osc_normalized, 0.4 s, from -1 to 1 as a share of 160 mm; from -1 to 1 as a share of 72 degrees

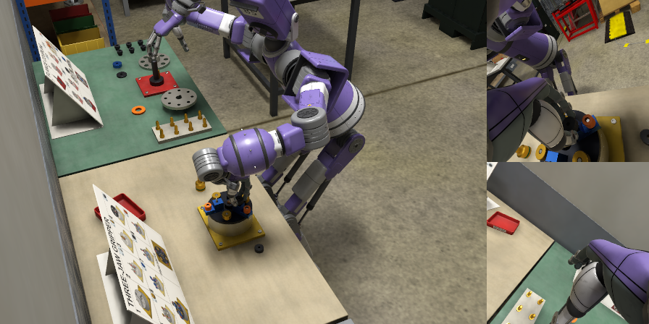R 422 -156 331, 0 0 -100, 100 0 0, 96, tips 15 -12 123, 21 106 124, 4 106 125, -13 107 122. L 429 391 120, 0 0 -100, 87 48 0, 18, tips 15 -31 123, 24 -64 125, 6 -64 125, -10 -40 63. Base. Camera 887 1447 1211, -32 -70 -64, -90 43 -2

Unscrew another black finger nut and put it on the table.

[0.000, 0.000, 0.000, 0.000, 0.000, 0.000, -1.00, 0.000, 0.000, 0.000, 0.000, 0.000, 0.000, 0.000, 0.000, 0.000, 0.000, 0.000, 0.000, 0.003, -0.004, -0.001, -0.002, 0.002, 0.689, 0.94, 0.000, 0.000, 0.000, 0.000, 0.000, 0.000, 0.000, 0.000, 0.000, 0.000, 0.000, -0.022, 0.000, 0.000, 0.000]
